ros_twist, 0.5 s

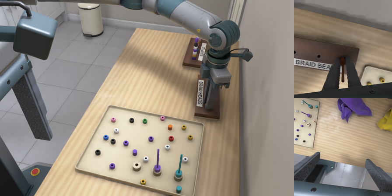R 478 -312 369, 0 0 -100, 0 -100 0, 128. L 759 222 42, 0 0 -100, 31 -95 0, 16. Base. Camera 669 -450 655, -13 72 -68, 98 18 0

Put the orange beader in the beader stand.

right_twist: {linear: {x: 0.001, y: 0.000, z: -0.001}, angular: {x: 0.00, y: 0.00, z: 0.00}}
right_gripper: {position: 0.128}
left_twist: {linear: {x: 0.003, y: 0.000, z: 0.008}, angular: {x: 0.00, y: 0.01, z: -0.01}}
left_gripper: {position: 0.031}
cmd_vel: {linear: {x: 0.000, y: 0.000}, angular: {z: 0.000}}
